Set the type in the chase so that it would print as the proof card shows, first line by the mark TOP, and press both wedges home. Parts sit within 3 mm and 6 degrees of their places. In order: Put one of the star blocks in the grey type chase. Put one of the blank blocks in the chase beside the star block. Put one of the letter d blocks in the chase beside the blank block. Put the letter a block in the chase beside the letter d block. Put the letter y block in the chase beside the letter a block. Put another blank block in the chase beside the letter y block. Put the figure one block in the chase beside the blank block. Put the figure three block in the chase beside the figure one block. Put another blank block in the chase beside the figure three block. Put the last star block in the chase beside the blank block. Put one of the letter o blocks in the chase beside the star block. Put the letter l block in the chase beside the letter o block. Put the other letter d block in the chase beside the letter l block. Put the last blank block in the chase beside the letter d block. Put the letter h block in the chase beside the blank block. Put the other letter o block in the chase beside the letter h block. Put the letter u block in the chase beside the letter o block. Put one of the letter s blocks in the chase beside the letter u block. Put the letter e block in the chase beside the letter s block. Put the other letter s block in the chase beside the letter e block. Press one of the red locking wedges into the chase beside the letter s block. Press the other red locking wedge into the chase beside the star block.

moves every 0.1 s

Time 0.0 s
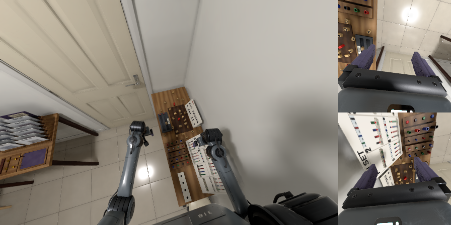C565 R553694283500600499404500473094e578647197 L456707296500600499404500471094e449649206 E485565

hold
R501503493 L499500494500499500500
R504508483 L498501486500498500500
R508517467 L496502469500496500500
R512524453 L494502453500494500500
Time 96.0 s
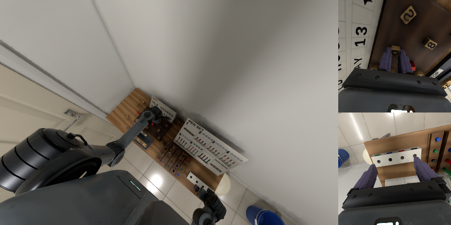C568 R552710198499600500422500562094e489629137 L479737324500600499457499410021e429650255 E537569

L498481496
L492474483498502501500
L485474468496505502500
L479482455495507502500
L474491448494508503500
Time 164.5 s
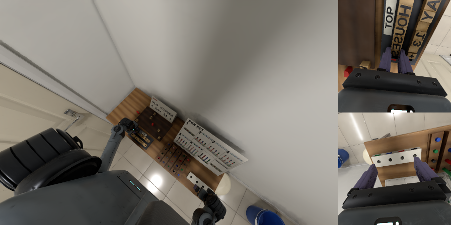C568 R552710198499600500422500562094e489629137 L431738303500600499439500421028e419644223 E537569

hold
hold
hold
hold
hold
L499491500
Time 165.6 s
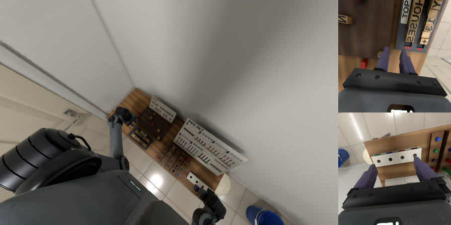C568 R552710198500600500422500562094e489629137 L431729318514598487434500425029e438649239 E537569

L504495549487506486500
L504495553486506486500
L502498550487506487500
L499504543490504490500
L498509528494502494500
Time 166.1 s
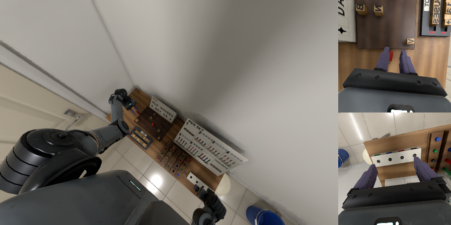C568 R551710198499600500422500562094e489629137 L432729343533587464427499431029e434644283 E537569

L498511515
L500509506
L500504502500500500500
hold
hold
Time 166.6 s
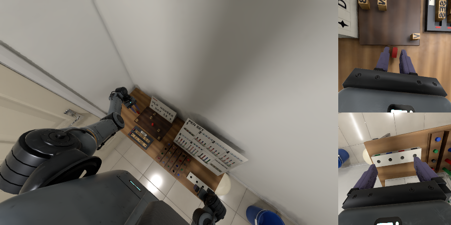C568 R552710198499600500422500562094e489629137 L432731346534586463427499432029e428640291 E537569

hold
hold
hold
L500500499
hold
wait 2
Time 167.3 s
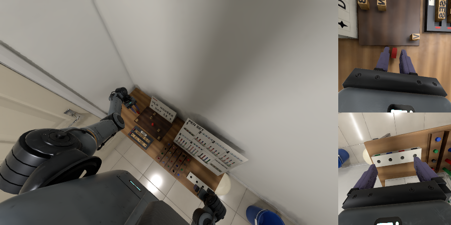C568 R552710198499600500422500562094e489629137 L432731345534586463427499432029e428640291 E537569

L500504500
L500509500
L499513501
L499515501
L500513501
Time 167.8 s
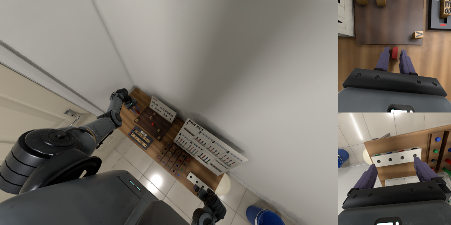C568 R552710198499600500422500562094e489629137 L432737345534586462427499432029e425638295 E537569

L500509500
L499504500
L500502500
hold
L500500501500500500479
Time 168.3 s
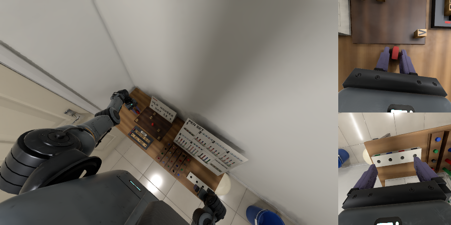C568 R552710198499600500422500562094e489629137 L432739345534586463427499432029e423636297 E537569

hold
hold
hold
L500500499
hold
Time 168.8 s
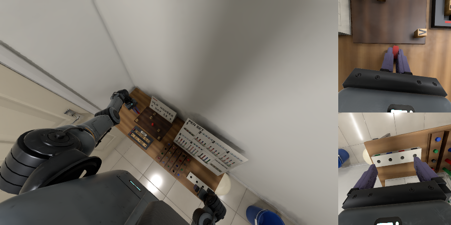C568 R552710198499600500422500562094e489629137 L432739345534586463427499432013e423636297 E537569

hold
hold
L500491500
L499483498501501501500
L493479493506506505500e514519468
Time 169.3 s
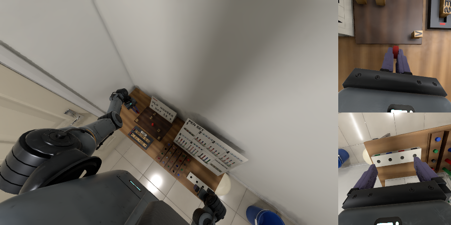C568 R552710198499600500422500562094e489629137 L431734345532588464426500433013e426639293 E537569

L487478489511511509500
L480484487517516513500
L478491487521520515500
L478495487524522514500
L480497488525522511500
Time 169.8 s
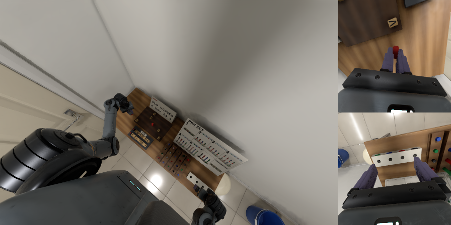C568 R552710198499600500422500562094e489629137 L420728338501600495408499461013e423649263 E537569

L483498487526522508500e437488435
L487498487527522506500e431476439
L489498486528522504500e433466446
L490499485529523502500e446463453
L490500484530523500500
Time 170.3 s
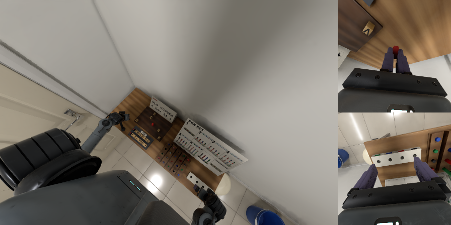C568 R551710198499600500422500562094e489629137 L413727331501590544400501502013e389636233 E537569

L491501482530523498500
L492502481530522495500
L493502480530522493500
L495508482525519493500
L496516486518515494500
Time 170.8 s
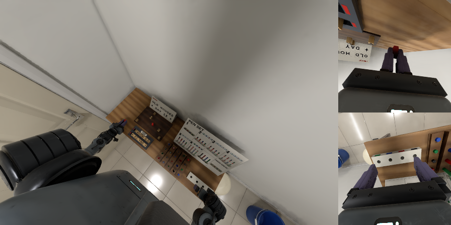C568 R551710198499600500422500562094e489629137 L409730321533556576408501540013e382627224 E537569

L499518493511509496500
L500516498504504498500
L500511499
hold
hold
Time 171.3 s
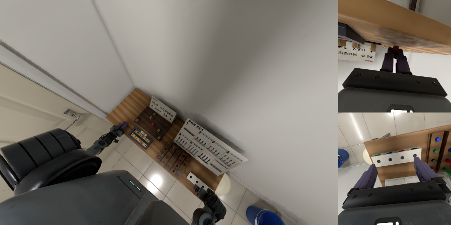C568 R552710198499600500422500562094e489629137 L409736320540550577411501545013e385632230 E537569

hold
L500502500
L499504500
L499504500
L500503500500500500521
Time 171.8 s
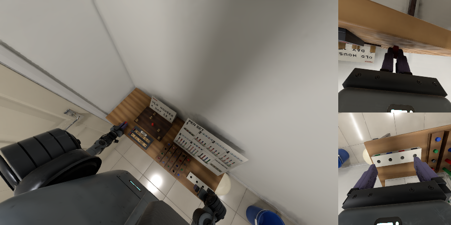C568 R552710198499600500422500562094e489629137 L409738320539551577411501545013e385632230 E537569

hold
hold
hold
hold
hold
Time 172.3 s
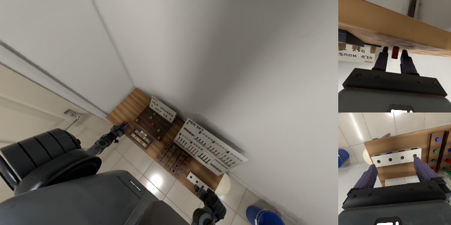C568 R552710198499600500422500562094e489629137 L409738320539551577411501545034e386632231 E537569

L499499500
L498493497498500501500
L497487495494500503500
L496483494491501505500
L498481494490506506500
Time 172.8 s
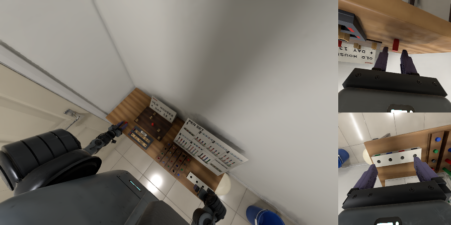C568 R552710198499600500422500562094e489629137 L408732317537560571412500547034e380627226 E537569

L501486496488519508500
L503493499485532511500
L504497502485538514500
L504500501487540517500
L503502500489540519500
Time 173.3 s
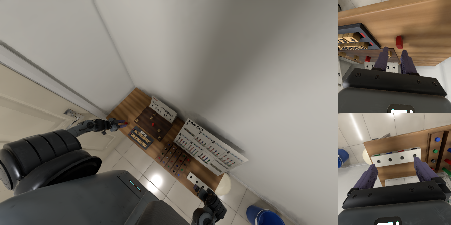C568 R552710198499600500422500562094e489629137 L409729316548584525456499590034e362611251 E537569

L500503502491540522500
L497503504494540524500
L495503506498539524500
L494503506501536523500
L495503507504533521500
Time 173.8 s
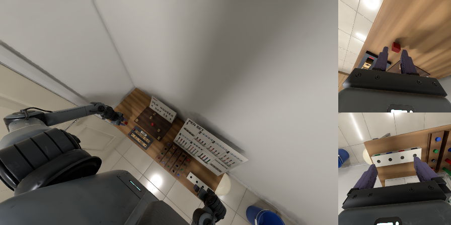C568 R552710198499600500422500562094e490629137 L406731319513599498526499597034e365605282 E537569

L497502506504524516500
L499501504503515510500
L499501502502507505500
hold
L500500500500500500500
hold
L500501500
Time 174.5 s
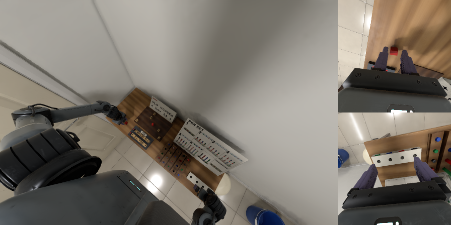C568 R552710198499600500422500562094e489629137 L406731320499600501545499589034e368606287 E537569

L500506499
L500512499
L500513499
L500511499
L500506500
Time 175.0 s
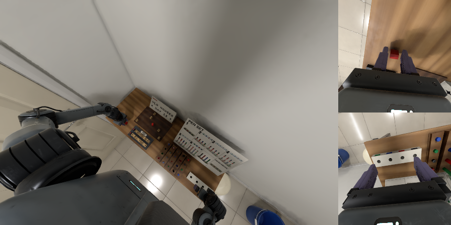C568 R552710198499600500422500562094e489629137 L405737320500600501545499589034e370610285 E537569

L500502500
hold
L500500500500500500479
L500500500
hold
hold
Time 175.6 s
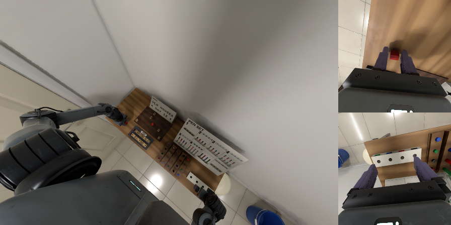C568 R552710198499600500422500562094e489629137 L405737320500600501545499589028e370611285 E537569

hold
hold
hold
hold
L500492500
L501483500
